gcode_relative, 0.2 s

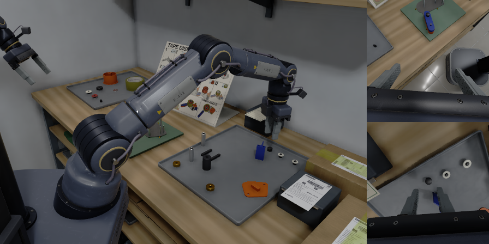R 389 -691 77, 0 1 -100, -95 -31 0, 36. L 538 171 225, -2 -57 -82, -100 4 0, 110. Base. Camera -522 -411 607, 88 3 -47, 3 -100 0

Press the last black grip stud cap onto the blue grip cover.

T1 G91 G1 X-0.7 Y-3.1 Z-17.6
